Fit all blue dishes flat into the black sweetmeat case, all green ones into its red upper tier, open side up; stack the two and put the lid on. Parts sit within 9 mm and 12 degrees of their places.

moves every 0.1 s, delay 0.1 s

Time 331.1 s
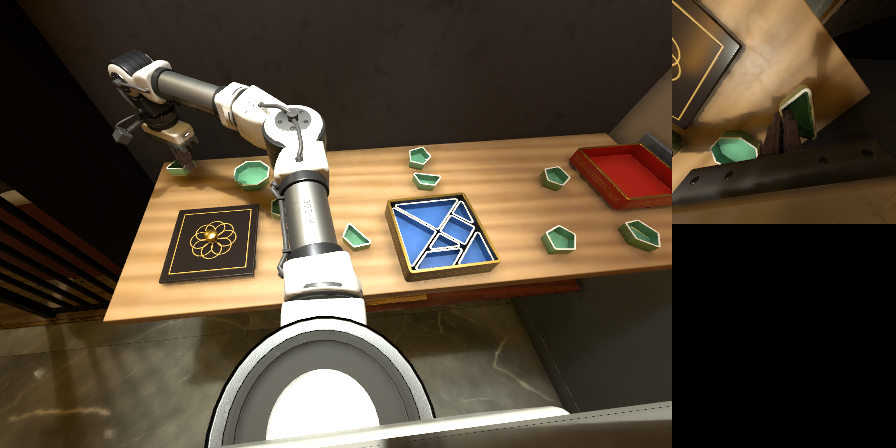C554 R405622383500600500411500546002e484568338 E494554

B500473500
B500470500
B500468500
B500465500
B500463500
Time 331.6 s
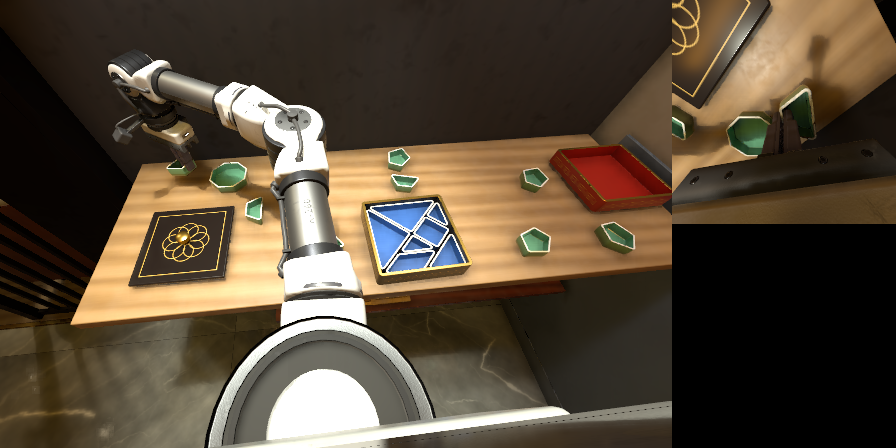C554 R405622383500600500411500546002e484568338 E494554

B500461500
B500459500
B501458500
B501457500
B500456500
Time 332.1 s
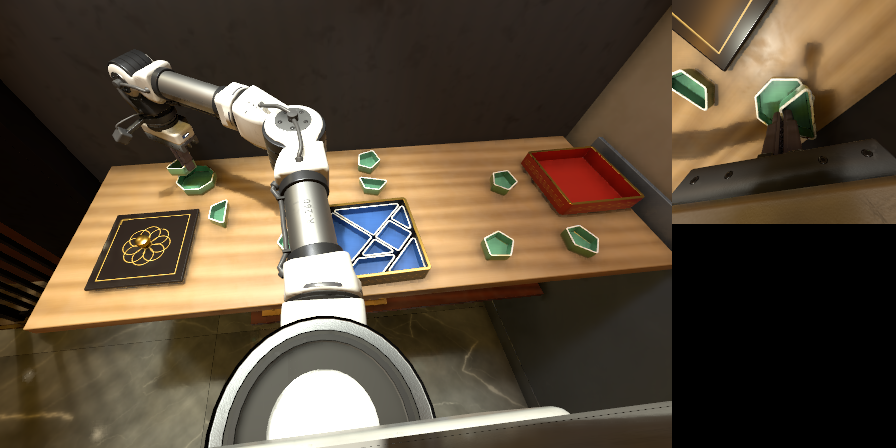C554 R405622383500600500411500546002e484568338 E494554

B500455500
B500455500
B500456500
B500456500
B500456500
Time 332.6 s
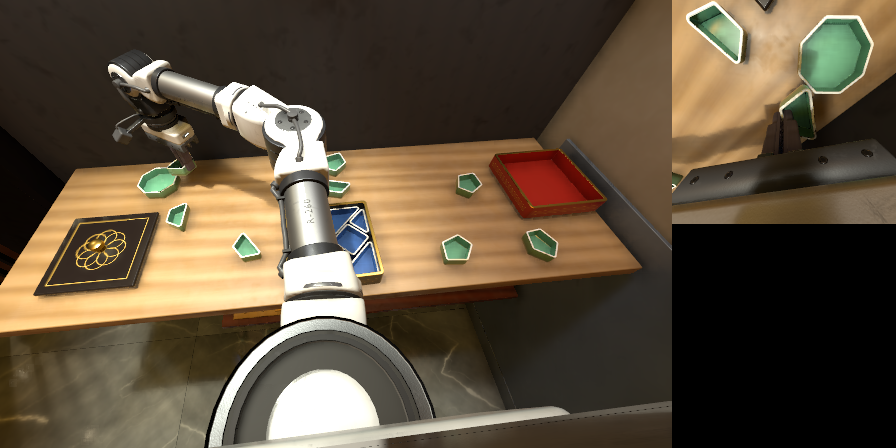C554 R405622383500600500411500546002e484568338 E494554

B500457500
B500459500
B500460500
B500462500
B500464500
